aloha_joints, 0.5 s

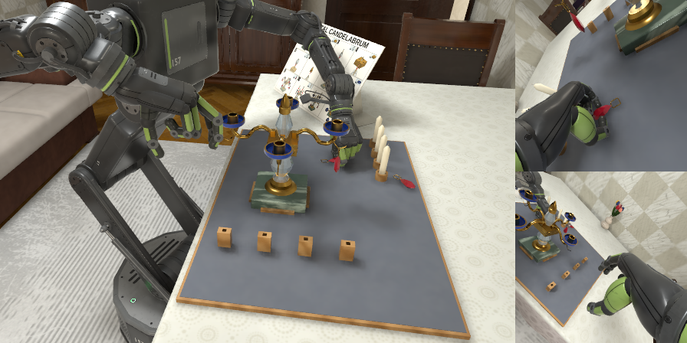R joints 73 102 -57 119 117 -59 -22, 371 -362 305, 14 11 -98, 77 61 18, 70, tips 15 4 124, 24 89 125, 6 89 125, -10 40 66, -21 39 60. L joints 61 56 -87 102 75 -35 -8, 462 183 7, 1 -2 -100, -61 80 -2, 9, tips 17 -30 106, 18 -62 107, 6 -45 65, -10 -42 58, -22 -41 53. Torso joints 398. Base. Camera 739 -794 616, -41 74 -54, 87 49 1
[1.069, 0.985, -1.524, 1.775, 1.302, -0.604, -0.137, 0.09, 0.017, -0.030, 0.106, 0.018, -0.062, 0.107, 0.006, -0.045, 0.065, -0.010, -0.042, 0.058, -0.022, -0.041, 0.053, 1.276, 1.772, -0.988, 2.069, 2.049, -1.023, -0.378, 0.73, 0.015, 0.004, 0.124, 0.024, 0.089, 0.125, 0.006, 0.089, 0.125, -0.010, 0.040, 0.066, -0.021, 0.039, 0.060, 0.398, 0.000, 0.000, 0.000]

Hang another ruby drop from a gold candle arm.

[1.087, 0.999, -1.513, 1.800, 1.312, -0.632, -0.128, 0.07, 0.017, -0.030, 0.105, 0.018, -0.060, 0.106, 0.006, -0.045, 0.066, -0.010, -0.042, 0.058, -0.021, -0.041, 0.053, 1.276, 1.772, -0.988, 2.069, 2.049, -1.023, -0.378, 0.73, 0.015, 0.004, 0.124, 0.024, 0.089, 0.125, 0.006, 0.089, 0.125, -0.010, 0.040, 0.066, -0.021, 0.039, 0.060, 0.398, 0.000, 0.000, 0.000]
